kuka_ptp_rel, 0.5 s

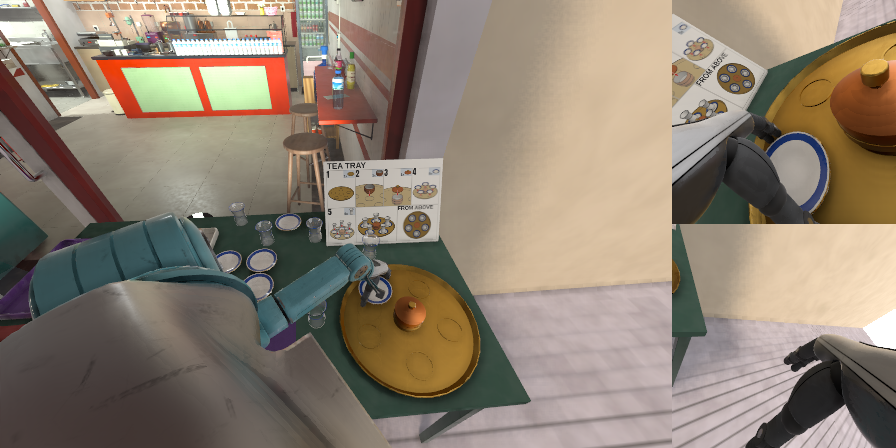R joints 3 31 -3 137 23 -95 24, 383 -277 211, 0 0 -100, 100 0 0, 96, tips 15 -12 123, 21 106 124, 4 106 125. L joints 2 17 1 95 13 -60 16, 443 330 19, -2 -8 -100, -97 -22 4, 96, tips 16 19 120, 21 -112 120, 4 -114 121. Torso joints 430. Base. Head 52 42. Camera 85 66 673, 46 59 -67, 79 -62 0

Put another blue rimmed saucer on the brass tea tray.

L: PTP_REL {A1 -0.25, A2 0.39, A3 0.11, A4 5.05, A5 -1.36, A6 -4.33, A7 1.00}
